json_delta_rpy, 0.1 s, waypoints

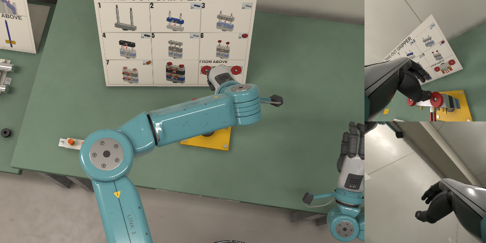R 450 -212 1026, 97 -19 -17, 17 -3 99, 33, tips 15 23 124, 21 71 125, 4 71 125. L 560 95 1023, 0 0 -100, -95 -32 0, 31, tips 6 -25 123, 21 -70 126, 4 -70 125. Base. Camera 177 212 1960, 32 -2 -95, -3 -100 1

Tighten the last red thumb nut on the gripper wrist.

{"right": {"position": {"x": -0.1, "y": -0.5, "z": -0.5}, "thumb": {"thumb_x": 0.5, "thumb_y": -1.4, "thumb_z": 0.0}, "index": {"index_x": 0.0, "index_y": -0.9, "index_z": 0.0}, "middle": {"middle_x": 0.0, "middle_y": 0.1, "middle_z": 0.0}}, "left": {"position": {"x": -0.9, "y": -11.8, "z": 0.1}, "rotation": {"roll": -0.2, "pitch": -0.2, "yaw": -0.8}, "grip": 0.31, "thumb": {"thumb_x": 7.7, "thumb_y": -1.2, "thumb_z": 0.9}, "index": {"index_x": -0.9, "index_y": -0.1, "index_z": 0.0}, "middle": {"middle_x": 0.0, "middle_y": -0.1, "middle_z": 0.0}}, "base": {"forward": -0.1, "left": -0.3, "turn_left": 0.0}}
